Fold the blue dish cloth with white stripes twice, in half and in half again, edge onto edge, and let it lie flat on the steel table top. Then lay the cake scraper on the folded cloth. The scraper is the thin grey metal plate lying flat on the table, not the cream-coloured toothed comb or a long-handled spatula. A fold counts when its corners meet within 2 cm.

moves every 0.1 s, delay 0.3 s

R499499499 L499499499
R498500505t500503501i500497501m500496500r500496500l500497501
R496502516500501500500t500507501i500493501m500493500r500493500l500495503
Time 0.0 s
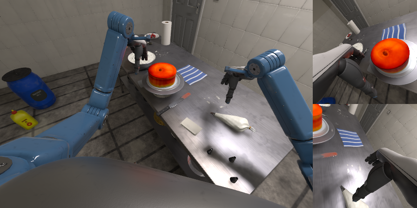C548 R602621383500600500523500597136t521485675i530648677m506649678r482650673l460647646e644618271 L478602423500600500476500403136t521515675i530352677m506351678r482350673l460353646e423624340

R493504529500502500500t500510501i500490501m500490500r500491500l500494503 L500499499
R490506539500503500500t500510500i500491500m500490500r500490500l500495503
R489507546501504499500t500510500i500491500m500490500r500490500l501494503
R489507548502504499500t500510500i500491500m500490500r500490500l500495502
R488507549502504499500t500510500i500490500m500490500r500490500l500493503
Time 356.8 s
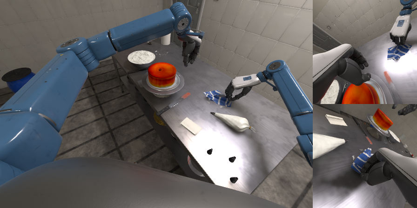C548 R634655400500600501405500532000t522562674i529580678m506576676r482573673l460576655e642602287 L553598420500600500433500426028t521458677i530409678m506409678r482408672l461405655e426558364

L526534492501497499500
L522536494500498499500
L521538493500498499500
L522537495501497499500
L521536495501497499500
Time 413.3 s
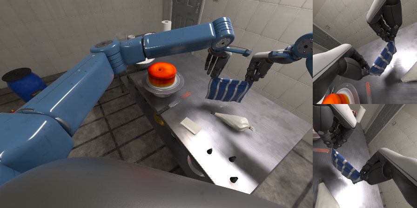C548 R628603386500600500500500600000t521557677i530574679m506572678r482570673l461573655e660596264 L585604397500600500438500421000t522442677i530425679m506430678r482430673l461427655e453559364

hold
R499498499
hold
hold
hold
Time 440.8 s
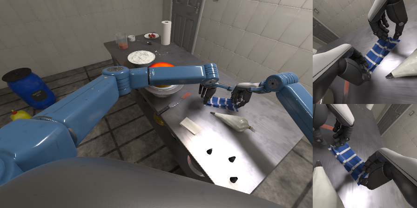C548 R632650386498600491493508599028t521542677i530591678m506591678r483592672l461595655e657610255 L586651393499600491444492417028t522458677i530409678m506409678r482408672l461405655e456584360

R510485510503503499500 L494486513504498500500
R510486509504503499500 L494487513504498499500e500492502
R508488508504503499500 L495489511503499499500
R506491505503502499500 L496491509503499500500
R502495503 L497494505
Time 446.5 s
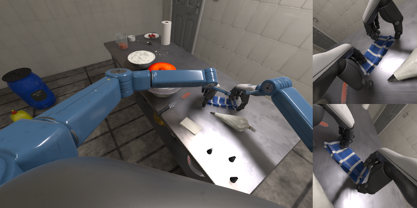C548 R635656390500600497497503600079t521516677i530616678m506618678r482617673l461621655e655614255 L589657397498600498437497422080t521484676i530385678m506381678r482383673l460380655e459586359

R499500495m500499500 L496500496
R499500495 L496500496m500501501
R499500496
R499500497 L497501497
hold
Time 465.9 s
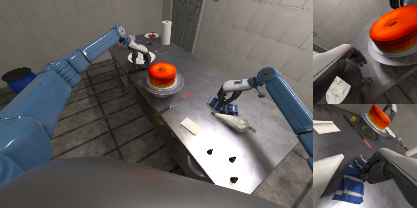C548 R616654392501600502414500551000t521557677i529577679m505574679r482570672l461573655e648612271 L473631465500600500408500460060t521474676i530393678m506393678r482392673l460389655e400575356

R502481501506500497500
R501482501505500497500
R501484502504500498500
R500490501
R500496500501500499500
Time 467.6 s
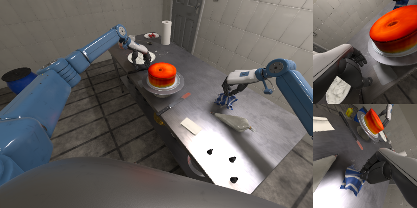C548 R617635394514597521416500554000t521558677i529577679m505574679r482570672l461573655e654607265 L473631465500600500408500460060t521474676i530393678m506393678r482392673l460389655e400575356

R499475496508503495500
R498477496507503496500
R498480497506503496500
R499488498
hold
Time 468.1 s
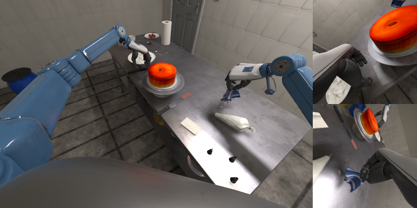C548 R617622393524591533419500559000t521558677i529577679m505574679r482570672l461573655e658605261 L473631466500600500408500460060t521474676i530393678m506393678r482392673l460389655e400575356

hold
hold
hold
hold
hold
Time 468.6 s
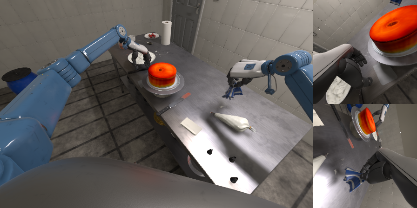C548 R617617393528588537421500561000t521558677i529577679m505574679r482570672l461573655e659604260 L473631466500600500408500460060t521474676i530393678m506393678r482392673l460389655e401575356

hold
hold
hold
R498503500498500497500
R497507502495500495500
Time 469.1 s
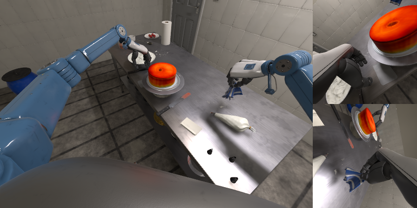C548 R617617393528588537421500561000t521558677i529577679m505574679r482570672l461573655e659604260 L473631466500600500408500460060t521474676i530393678m506393678r482392673l460389655e400575356

R495509503493500494500
R495509504493501493500
R495509503493501493500
R495509503493500493500
R494510504493500494500
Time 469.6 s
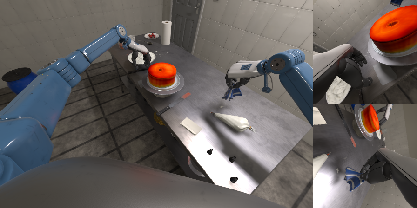C548 R616620394533589532421508561000t521558677i529577679m505574679r482570672l461573655e657603264 L473631466500600500408500460060t521474676i530393678m506393678r482392673l460389655e400575356

R493511507492500494500
R488514512491499495500
R483515517491498497500
R480516520490497499500
R480516521490497501500
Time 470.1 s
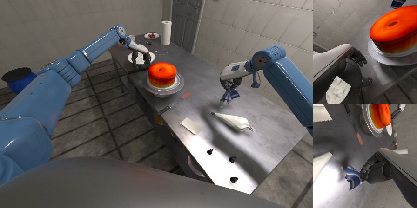C548 R614627396544588519423526559000t521558677i529577679m505574679r482570672l461573655e652601275 L473631466500600500408500460060t521474676i530393678m506393678r482392673l460389655e400575356

R480517521491496502500
R481519520491495502500
R482520519491494502500
R483519518491494503500
R484519517492494502500
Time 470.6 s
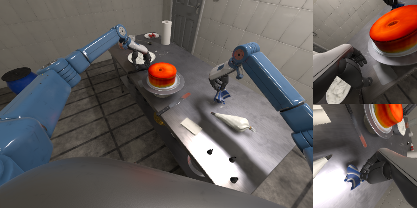C548 R605636406544590504421537549000t521558677i529577679m505573679r482570672l461573655e639600293 L473631465500600500408500460060t521474676i530393678m506393678r482392673l460389655e400575356

R485518516493493501500
R486518514494493500500
R487516513495493500500
R487514512496493499500
R489512510497494499500
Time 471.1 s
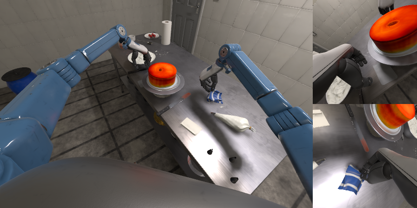C548 R596647415541591493415541532000t521558677i529577679m505573679r482570672l461573655e622596308 L473631465500600500408500460060t521474676i530393678m506393678r482392673l460389655e400575356

R493507505
hold
hold
hold
hold
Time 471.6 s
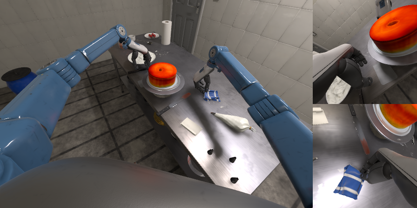C548 R590655421543590489413544520000t521558677i529577679m505573678r482570672l461573655e608592318 L473631465500600500408500460060t521474676i530393678m506393678r482392673l460389655e401575355

hold
Rt502524491i500487495m501495497r500502501l500502500
Rt501506496i500500498m500506499r499512501l499511501
Rt500486499i500514500m500514500r500518501l499521501
Rt499479500i500518500m500519500r500521500l501521500
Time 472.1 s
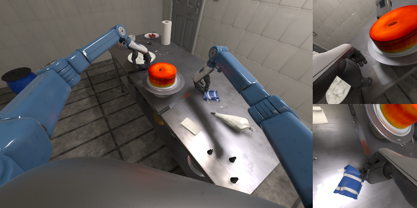C548 R590655422543590490413544520000t521558677i529577679m505573678r482570672l461573655e609592317 L473631465500600500408500460060t521474676i530393678m506393678r482392673l460389655e400575356

Rt499478501i500516500m500517500r500515499
Rt500490500i500507499m500509499l501507499
Rm500503500r500503500
hold
hold
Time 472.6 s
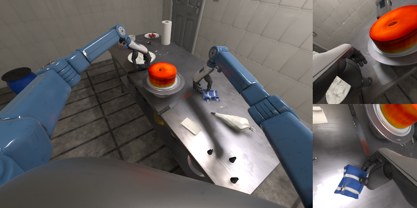C548 R590655421543590490413544520033t521539677i530594678m505593678r482594673l461597656e609592317 L473631465500600500408500460060t521474676i530393678m506393678r482392673l460389655e400575356

hold
Ri500501501
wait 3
R498495499
R494486500
R491477500
R491474500501502500500 L500498498
R496478498502505501500
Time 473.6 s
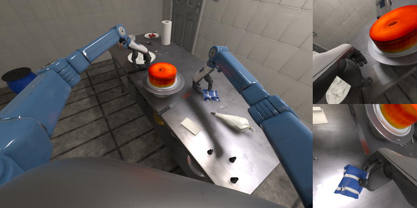C548 R590654422543590490413544520039t521536676i530596678m505597678r482597673l461600655e609592317 L473631465500600500408500460060t521474676i530393678m506393678r482392673l460389655e400575356

R503486497502509503500i500499500
R508493495502511503500
R510497495503512503500
R511498494503512503500
R512498494503512504500e513505491
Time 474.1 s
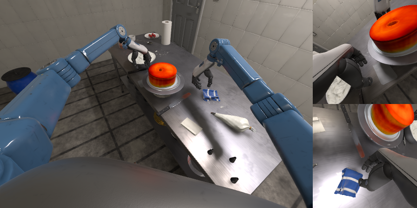C548 R587644422541591490414542527039t521536676i530596678m505597678r482597673l461600655e611590317 L473631465500600500408500460060t521474676i530393678m506393678r482392673l460389655e401575356

R511498494504511504500
R512498494504512503500
R512499494503512503500
R512500493503512503500
R512499494503512503500
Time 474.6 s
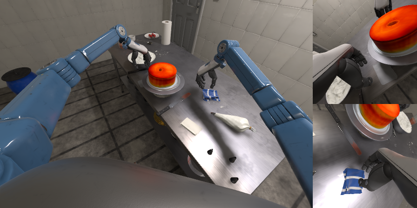C548 R592643420533594487419535548038t521536676i530596678m505597678r482597673l461600655e620594311 L473631465500600500408500460060t521474676i530393678m506393678r482392673l460389655e400575356

R512499494503512503500
R512499494503512504500
R511499494504512503500
R511499493503512503500
R511498494503512503500
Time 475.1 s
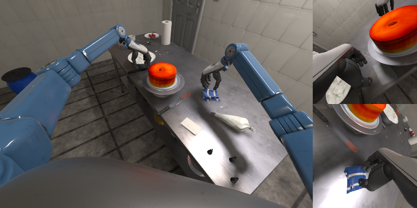C548 R597643417524596486431528567038t521536676i530596678m505597678r482597673l461600655e627599303 L473631465500600500408500460060t521474676i530393678m506393678r482392673l460389655e400575356

R512499494503512503500
R511499494503511503500
R512499493503511503500
R512499493503512503500
R512500493504512503500
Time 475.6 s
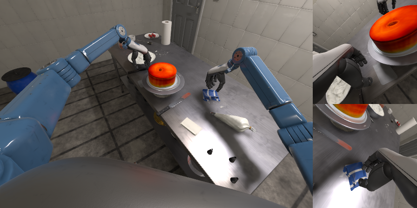C548 R602643415516598487446520582038t521536676i530596678m505597678r482597673l461600655e633604295 L473631465500600500408500460060t521474676i530393678m506393678r482392673l460389655e400575356

R511499494504512503500
R510499493503512503500
R511498494503512503500
R510500494503511503500
R508499495502509502500
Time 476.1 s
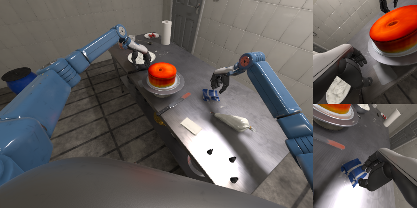C548 R608643412507599491465511593038t521536676i530596678m505597678r482597673l461600655e638609287 L473631465500600500408500460060t521474676i530393678m506393678r482392673l460389655e400575356

R506499496501506501500
hold
hold
hold
R503499497503497501500
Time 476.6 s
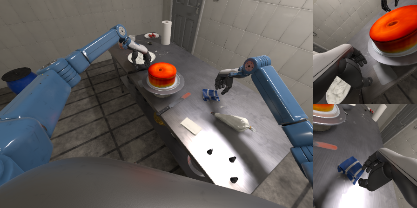C548 R612643410501600494482506598038t521536676i530596678m505597678r482597673l461600655e641612281 L473631465500600500408500460060t521474676i530393678m506393678r482392673l460389655e400575356

R507498495506494503500
R512498493508492504500
R513497493509490505500
R513498493510489506500
R514498494510489506500
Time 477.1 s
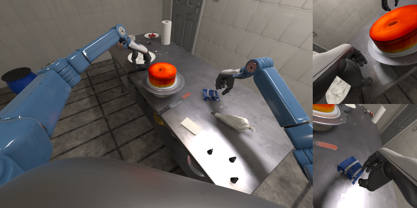C548 R613643409500600498478502598038t521536676i530596678m505597678r482597673l461600655e643613278 L473631465500600500408500460060t521474676i530393678m506393678r482392673l460389655e400575356

R514498494510490506500
R514498494510490506500
R514499493510490505500
R514499494509490505500
R513499494509490506500
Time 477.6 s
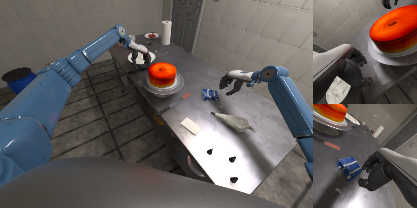C548 R619642408490598515460482590038t521536676i530596678m505597678r482597673l461600655e647617267 L473631465500600500408500460060t521474676i530393678m506393678r482392673l460389655e400575356

R512500494509490507500
R511501495509491506500
R510503495508491506500
R510504496507491506500
R509504496507491507500
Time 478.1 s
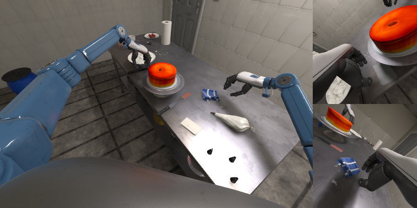C548 R626641406476593530447462576038t521536676i530596678m505597678r482597673l461600655e648620261 L473631466500600500408500460060t521474676i530393678m506393678r482392673l460389655e400575356

R508504496507491507500
R507506496506492507500
R507507497506493506500
R507507497505493507500
R506507497505492507500
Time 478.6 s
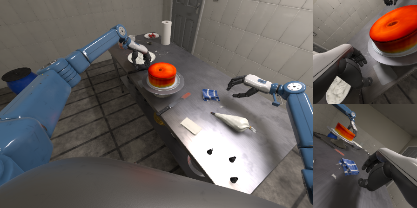C548 R630642405461584538442445560038t521536676i530596678m505597678r482597673l461600655e644624263 L473631466500600500408500460060t521474676i530393678m506393678r482392673l460389655e400575356

R506508498505492507500
R505509498505493506500
R505507498504493506500
R503507497503493505500
R502505497503494504500
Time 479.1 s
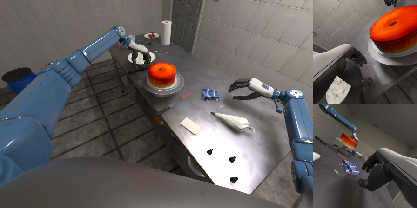C548 R634646404445573541443431545038t521536676i530596678m505597678r482597673l461600655e639624270 L473631466500600500408500460060t521474676i530393678m506393678r482392673l460389655e400575356

R500502498
R499499499500499501500
R499498498
hold
hold
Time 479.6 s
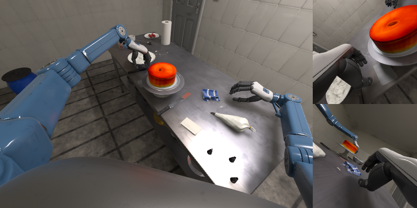C548 R636649403435564541446423533038t521536676i530596678m505597678r482597673l461600655e636619280 L473631465500600500408500460060t521474676i530393678m506393678r482392673l460389655e400575356

hold
hold
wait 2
R496495498498502497500t500497501i500503500m500503500r500503500l500503500
R494492499495505494500
R492488500494508492500t500498500
